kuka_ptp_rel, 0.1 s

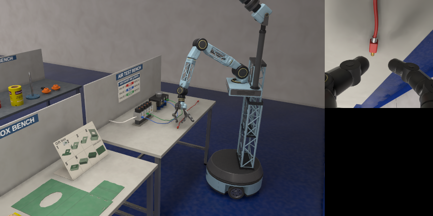R joints -14 53 15 108 -125 -13 -28, 621 391 72, 3 43 -90, -100 7 -1, 28, tips 0 -27 176, 30 125 157, 0 25 178, -30 122 159. Torso joints 679. Base. Camera 536 3015 1247, 9 -92 -37, -99 -10 2

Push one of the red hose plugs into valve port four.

PTP_REL {A1 0.03, A2 0.28, A3 -0.03, A4 -0.30, A5 -0.50, A6 -0.48, A7 -0.55}
GRIP(28.6)
